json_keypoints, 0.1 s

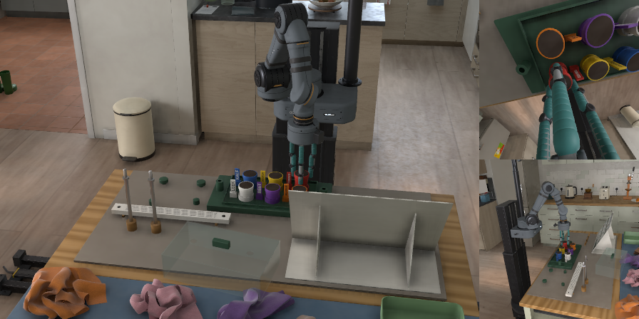R 412 35 90, 0 0 -100, 51 -86 0, 49. Base. Camera 2207 186 1141, -86 -17 -48, -19 98 -2
{"arm": {"points": [412.2, 34.9, 210.4, 394.4, 64.8, 90.5, 429.3, 5.3, 90.3]}, "base": [0.0, 0.0, 0.000]}

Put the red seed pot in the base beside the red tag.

{"arm": {"points": [412.0, 34.7, 205.4, 395.1, 63.6, 85.5, 428.6, 6.5, 85.3]}, "base": [0.0, -0.1, 0.000]}
